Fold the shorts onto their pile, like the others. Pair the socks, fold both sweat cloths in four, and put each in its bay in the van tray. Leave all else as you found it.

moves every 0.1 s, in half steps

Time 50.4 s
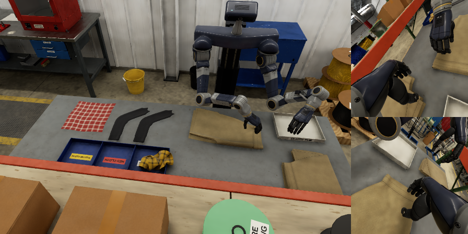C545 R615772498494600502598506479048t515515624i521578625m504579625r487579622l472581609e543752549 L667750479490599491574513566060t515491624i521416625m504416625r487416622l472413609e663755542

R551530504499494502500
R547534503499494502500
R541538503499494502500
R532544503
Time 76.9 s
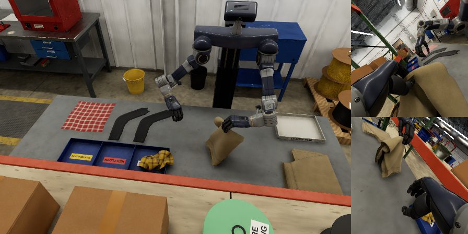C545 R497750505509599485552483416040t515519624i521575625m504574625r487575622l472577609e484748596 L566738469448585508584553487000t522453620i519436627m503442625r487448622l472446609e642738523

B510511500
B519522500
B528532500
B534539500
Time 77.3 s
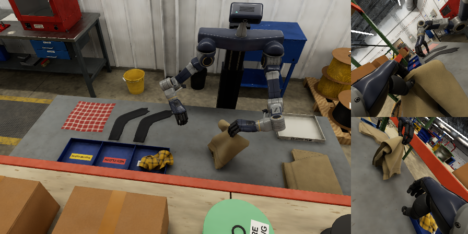C545 R507750495509598485552483416040t515519624i521575625m504574625r487575622l472577609e492748586 L575738458448585508584553487000t522453620i519436627m503442625r487448622l472446609e650738514

B537543500
B537543499
B535539499
B529533500
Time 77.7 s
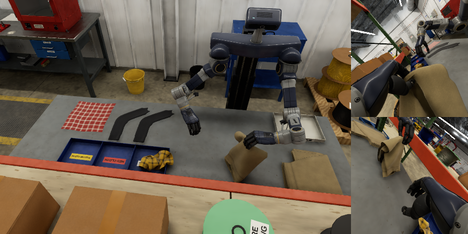C545 R523750476509599486552483416040t515519624i521575625m504574625r487575622l472577609e508748568 L592738439447585508584553487000t522453620i519436627m503442625r487448622l472446609e666738495

B522525500
B513515500
hold
hold
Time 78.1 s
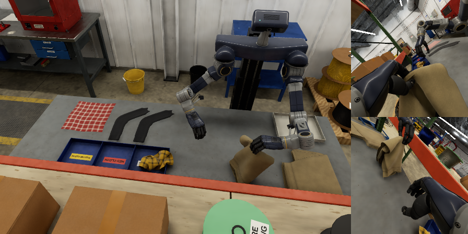C545 R528750470509599486552483416040t515519624i521575625m504574625r487575622l472577609e515748561 L597738433447585508584553487000t522453620i519436627m503442625r487448622l472446609e673738488

hold
hold
hold
hold
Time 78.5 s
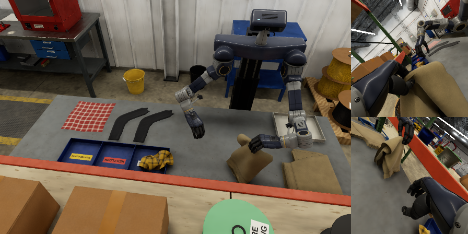C545 R527750471509599486551483416040t515519624i521575625m504574625r487575622l472577609e514748561 L596738434448585508584553487000t522453620i519436627m503442625r487448622l472446609e672738488

hold
hold
R501498504 L501496504
hold
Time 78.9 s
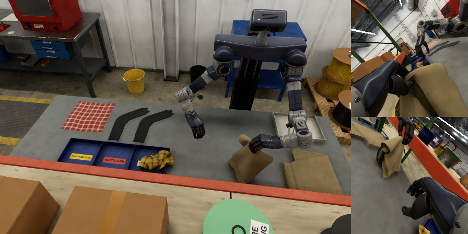C545 R527750471509599485552483416040t515519624i521575625m504574625r487575622l472577609e514748561 L596738434448585508584553487000t522453620i519436627m503442625r487448622l472446609e672738488

hold
hold
hold
hold
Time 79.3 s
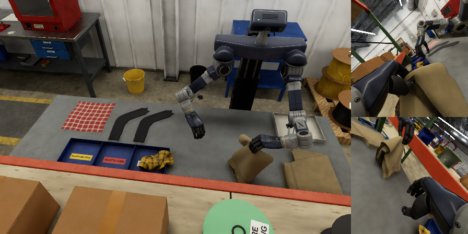C545 R527750471509599486552483416040t515519624i521575625m504574625r487575622l472577609e514748561 L596738434448585508584553487000t522453620i519436627m503442625r487448622l472446609e672738488

hold
hold
hold
hold
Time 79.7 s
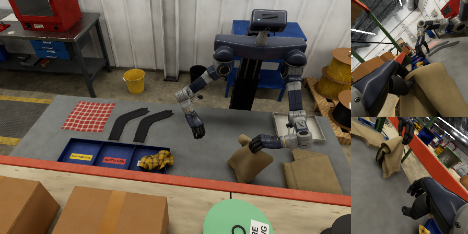C545 R527750471509599485552483416040t515519624i521575625m504574625r487575622l472577609e514748561 L596738434448585508584553487000t522453620i519436627m503442625r487448622l472446609e672738488

hold
hold
hold
hold
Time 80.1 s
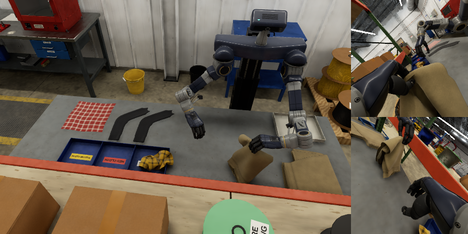C545 R527750471509599485552483416040t515519624i521575625m504574625r487575622l472577609e514748561 L596738434448585508584553487000t522453620i519436627m503442625r487448622l472446609e672738488

hold
hold
hold
hold
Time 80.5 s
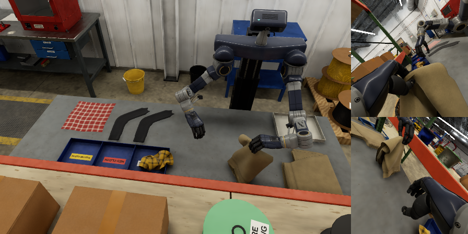C545 R527750471509599485552483416040t515519624i521575625m504574625r487575622l472577609e514748561 L596738434448585508584553487000t522453620i519436627m503442625r487448622l472446609e672738488

hold
hold
hold
hold
hold
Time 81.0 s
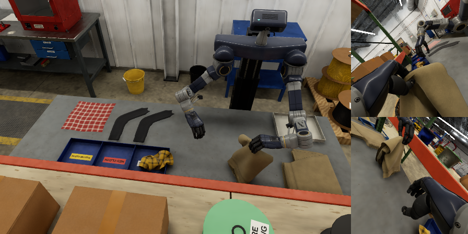C545 R527750471509599486552483416040t515519624i521575625m504574625r487575622l472577609e514748561 L596738434448585508584553487000t522453620i519436627m503442625r487448622l472446609e672738488

hold
hold
hold
hold
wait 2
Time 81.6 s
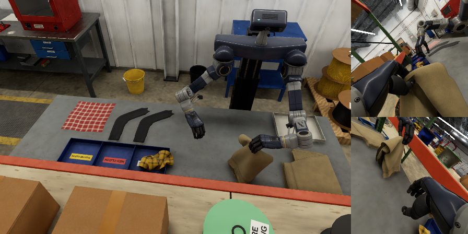C545 R527750471509599485552483416040t515519624i521575625m504574625r487575622l472577609e514748561 L596738434448585508584553487000t522453620i519436627m503442625r487448622l472446609e672738488

hold
hold
hold
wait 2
L514502502
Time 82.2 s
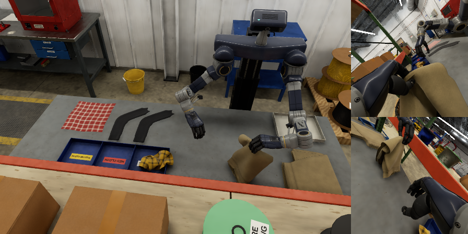C545 R527750471509599486552483416040t515519624i521575625m504574625r487575622l472577609e514748561 L596738434448585508584553487000t522453620i519436627m503442625r487448622l472446609e672738488

L527508501
L538514499
L547520497
L551524498
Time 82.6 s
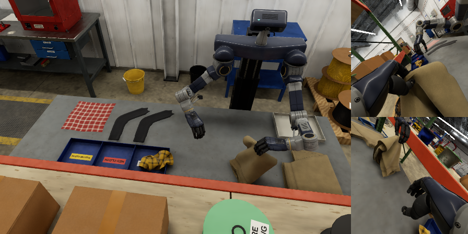C545 R527750471509599485552483416040t515519624i521575625m504574625r487575622l472577609e514748561 L605742433448585508584553487000t522453620i519436627m503442625r487448622l472446609e676740489

L549526497
L546528499
L544530500501500498500
L542532500
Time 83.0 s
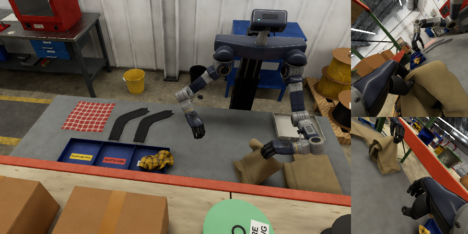C545 R527750471509599485552483416040t515519624i521575625m504574625r487575622l472577609e514748561 L613748432448585508584553487000t522453620i519436627m503442625r487448622l472446609e680743491

L540534499499500498500
L540536499499500498500
L540538499501500496500
L538536499501500496500
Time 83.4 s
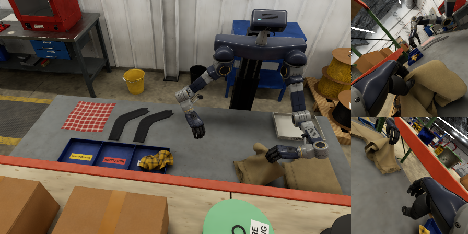C545 R527750471509599485552483416040t515519624i521575625m504574625r487575622l472577609e514748561 L623758432450586508585551487000t522453620i519436627m503442625r487448622l472446609e683745493

L537534496499500498500
L534536497499500498500
L534538499499500496500
L531538501499500496500
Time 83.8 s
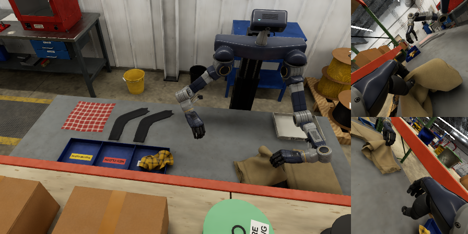C545 R527750471509599485552483416040t515519624i521575625m504574625r487575622l472577609e514748561 L631766431452587508586549487000t522453620i519436627m503442625r487448622l472446609e685745494

L530538503499500496500
L530540503499500496500
L529540502497500495500
L525538501498500493500
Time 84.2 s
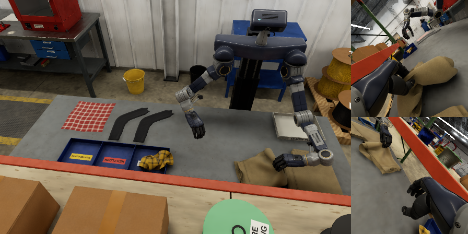C545 R528750471509599485552483416040t515519624i521575625m504574625r487575622l472577609e514748561 L637776431455589507588546486000t522453620i519436627m503442625r487448622l472446609e687746495

L521532500
L517524499499500496500
L515516500
L508508502
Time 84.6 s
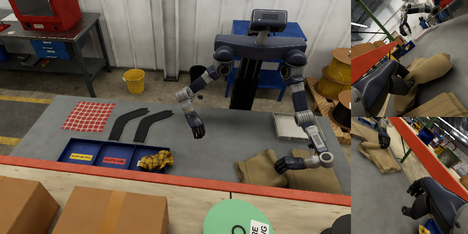C545 R527750471509599485552483416040t515519624i521575625m504574625r487575622l472577609e514748561 L640781430457590507589544486000t522453620i519436627m503442625r487448622l472446609e688746495

hold
hold
hold
R518498501499496502500t500498500i500501500m500502500r500502500l500502500
R540498499499490504500t500496500i500504500m500504500r500504500l500505500
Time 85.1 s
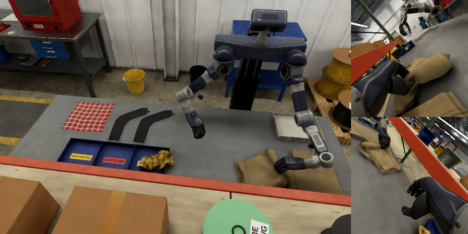C545 R529750471509599485553483417041t515519624i521575625m504575625r487575622l472577609e515748560 L640781430457590506589543486000t522453620i519436627m503442625r487448622l472446609e688746495

R559498496500484506500t500496500m500504500r500504500
R572500496500482506500t500496500i500503500m500503500r500503500
R576500495500482506500t500496500i500504500m500504500r500504500l500503500
R576502495498480506500l500503500e501496473
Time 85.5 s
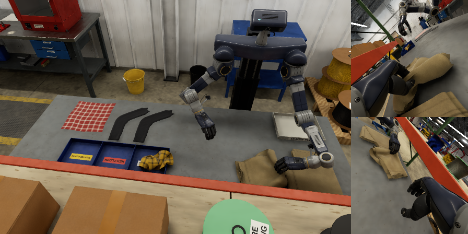C545 R543750469506599487564486424050t515514624i521579625m504579625r487580622l472582609e515748555 L640781430457590506589543486000t522453620i519436627m503442625r487448622l472446609e688746495

R578502496498480506500t500495500i500505500m500505500r500505500l500504500e500494473
R576502497498482506500m500503500r500503500
R574504495498482506500t500495500i500504500m500504500r500504500l501502500
R573508494498482506500m500503500r500503500l500503500
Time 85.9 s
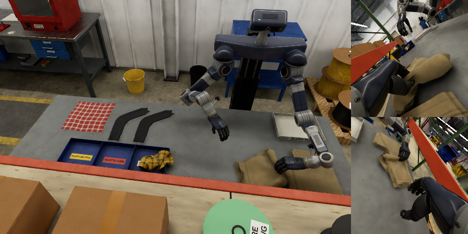C545 R560751468503599486575489435060t515509624i521584625m504584625r487585622l472586609e516747549 L640781430457590506589543486000t522453620i519436627m503442625r487448622l472446609e688746495

R573508494496484505500t500496500i500503500m500504500r500504500l500504500
R571508493496484505500t500497500i500503500m500504500r500503500l500501500
R573508492498484506500t500497500i500503500r500503500l500502499e508490457
R573510492498484506500i500503500m500502500r500502500l500503499e509486455
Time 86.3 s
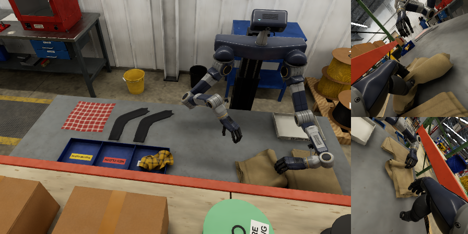C545 R576753466500599485583491445068t515505624i521588625m504589625r487589622l473587610e519746540 L640781430457590506589543486000t522453620i519436627m503442625r487448622l472446609e688746495

R573510492496484505500t500498500r500502500
R573508492496484505500m500501500
R571508493497484503500
R570508495497484503500
